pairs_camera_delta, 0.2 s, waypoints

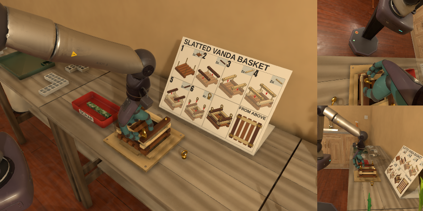R -49 81 809, 44 61 66, -87 47 14, 36, tips 15 21 124, 24 73 125, 6 72 125, -10 41 66, -22 39 60. Base. Camera 672, -1 -79 -61

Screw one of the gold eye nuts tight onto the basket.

position x=+0 y=+0 z=+0 rotation rx=-0.1 ry=-0.2 rz=-0.2 grip=+1 thumb thumb_x=+0 thumb_y=+0 thumb_z=+0 index index_x=+0 index_y=+0 index_z=+0 ring ring_x=+0 ring_y=+0 ring_z=+0 little little_x=+0 little_y=+0 little_z=-1 | base forward=+0 left=+0 turn_left=+0.0
